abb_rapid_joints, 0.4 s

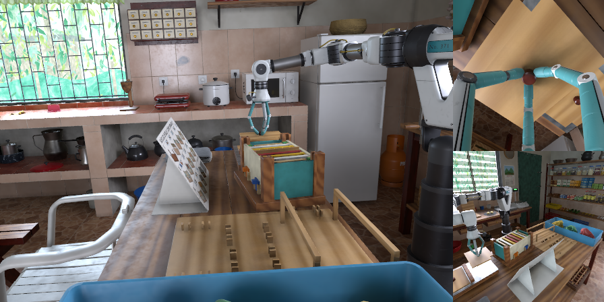R joints 87 106 -96 82 -88 81 -105, 284 -703 160, 0 0 -100, -16 -99 0, 16, tips 0 -14 199, 13 8 199, -13 7 198. Torso joints 420. Base. Camera 1018 672 496, -36 -90 -26, -92 38 -4
MoveAbsJ [87.3,106.0,-96.0,81.9,-88.1,80.6,-105.3], vmax, fine, tool0;
g_MoveTo 16.3;
Set_thumb [0.0,-13.8,198.7];
Set_index [13.2,7.9,198.8];
Set_middle [-12.6,7.1,198.4];
Set_torso [420.4];
Set_base [0.0,0.0,0.0];

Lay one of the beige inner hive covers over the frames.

MoveAbsJ [87.9,105.3,-83.7,93.9,-89.7,94.0,-94.4], vmax, fine, tool0;
g_MoveTo 1.2;
Set_thumb [0.0,-2.0,194.6];
Set_index [-2.5,-2.0,192.7];
Set_middle [2.4,-1.6,192.5];
Set_base [0.0,0.2,0.0];
